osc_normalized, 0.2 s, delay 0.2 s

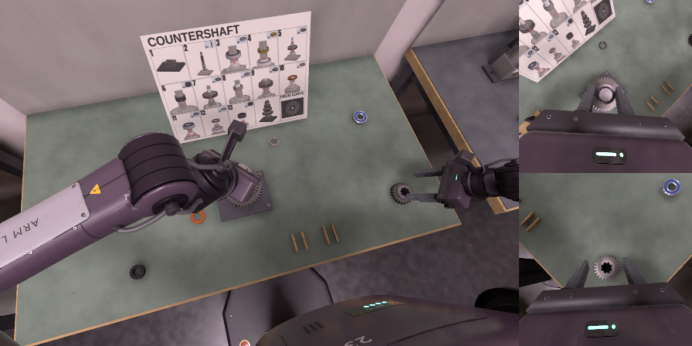R 309 -389 931, 33 37 -87, 74 -67 0, 63. L 419 63 1046, 33 -37 -87, -74 -67 0, 36. Base. Camera 222 103 1577, 33 -13 -94, -26 -96 5

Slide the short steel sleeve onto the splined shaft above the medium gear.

[0.000, 0.000, 0.000, 0.000, 0.000, 0.000, -0.15, 0.004, 0.001, -0.020, 0.000, 0.000, 0.000, 0.52, 0.000, 0.000, 0.000]
